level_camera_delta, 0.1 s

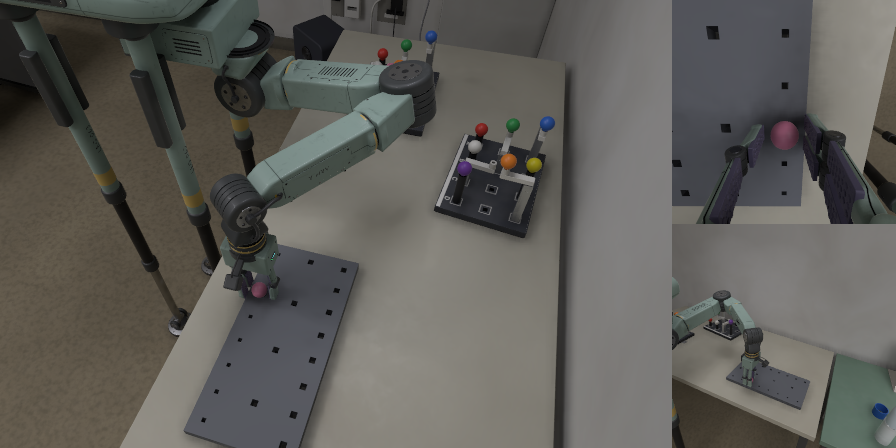R -157 832 517, 0 100 0, -96 0 29, 44. Base. Camera 876, -1 78 63, 100 1 0

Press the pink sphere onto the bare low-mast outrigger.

R500502500500500500500 B500500500
